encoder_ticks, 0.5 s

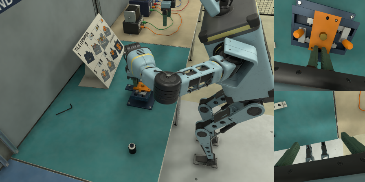R joints 139 36 -81 111 -65 103 -101, 410 -139 255, 0 0 -100, 0 -100 0, 110. L joints 132 54 -104 109 97 -85 53, 487 276 90, 1 0 -100, 0 100 0, 9. Torso joints 400. Base. Camera 176 1073 880, 26 -66 -70, -95 -30 -7
3633,2462,1124,3316,1309,3220,903,110,3547,2662,867,3285,3152,1078,2653,9,400,0,0,2048

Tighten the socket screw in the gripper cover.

3636,2462,1125,3316,1311,3222,904,110,3538,2664,885,3284,3154,1065,1925,0,398,0,0,2048
